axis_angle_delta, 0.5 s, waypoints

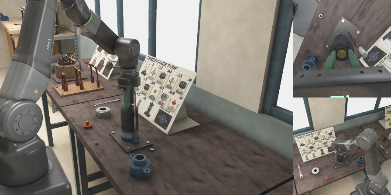R 494 155 173, 0 0 -100, 77 64 0, 33. Base. Camera 32 -769 606, 47 80 -37, 86 -51 0

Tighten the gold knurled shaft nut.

position: 0.0 0.0 0.0; rotation: -0.01 0.01 -1.00 16.1; gripper: 0.0
base: 0.0 0.0 0.0
